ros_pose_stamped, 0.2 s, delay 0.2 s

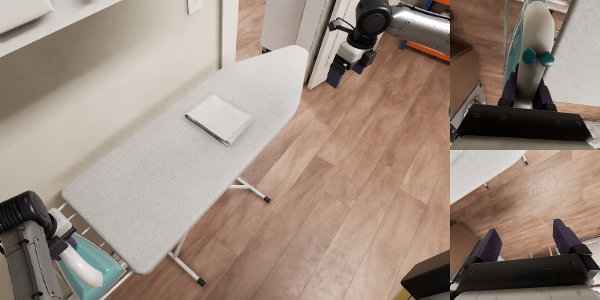R 545 -301 1125, 0 0 -100, 0 -100 0, 94. L 606 535 979, 0 0 -100, 26 -97 0, 29. Base. Camera 235 359 1640, 46 -36 -81, -59 -81 2
right_pose: {position: {x: 0.5450, y: -0.3014, z: 1.1250}, orientation: {x: 1.000, y: 0.000, z: 0.000, w: 0.000}}
right_gripper: {position: 0.0940}
left_pose: {position: {x: 0.6061, y: 0.5348, z: 0.9792}, orientation: {x: -0.991, y: -0.130, z: 0.000, w: 0.002}}
left_gripper: {position: 0.0292}
base: {forward: 0.0000, left: 0.0000, turn_left: 0.000}

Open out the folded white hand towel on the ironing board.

right_pose: {position: {x: 0.5458, y: -0.3007, z: 1.1252}, orientation: {x: 1.000, y: 0.000, z: 0.000, w: 0.000}}
left_pose: {position: {x: 0.6070, y: 0.5356, z: 0.9803}, orientation: {x: -0.992, y: -0.130, z: 0.000, w: 0.002}}
left_gripper: {position: 0.0622}
